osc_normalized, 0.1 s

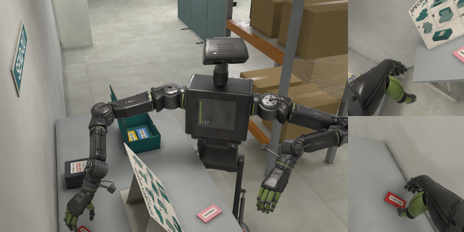R 588 -435 66, 2 -2 -100, 89 -45 3, 59, tips 15 10 124, 21 84 125, 4 84 125, -13 85 122, -27 86 109. L 431 239 172, 24 -1 -97, -84 50 -21, 73, tips 15 -3 125, 21 -90 126, 4 -91 125, -13 -91 121, -28 -93 108. Base. Camera 1396 131 1119, -82 -21 -53, -24 97 -1

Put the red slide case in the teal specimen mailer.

[0.006, 0.009, -0.070, 0.000, 0.004, 0.018, -0.23, 0.000, 0.000, 0.000, 0.000, 0.000, 0.000, 0.000, 0.000, 0.000, 0.000, 0.000, 0.000, 0.000, 0.000, 0.000, 0.000, 0.000, 0.000, 0.000, 0.000, 0.000, -0.54, 0.000, 0.000, 0.000, 0.000, 0.000, 0.000, 0.000, 0.000, 0.000, 0.000, 0.000, 0.000, 0.000, 0.000, 0.000, 0.000, 0.000, 0.000]
